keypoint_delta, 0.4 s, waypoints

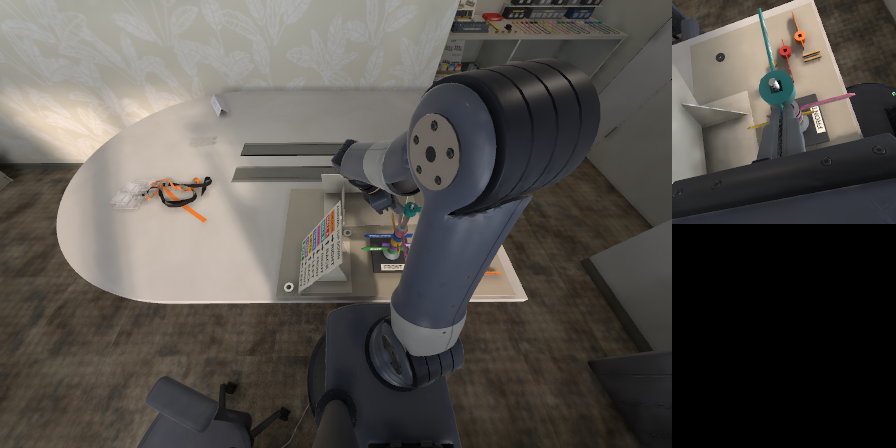R 177 503 392, 64 76 0, 0 -1 -100, 2. Base. Head 0 56. Camera 818, 0 83 56, 100 0 0

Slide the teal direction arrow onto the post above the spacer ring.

R500510499500500497500500507 B500500500
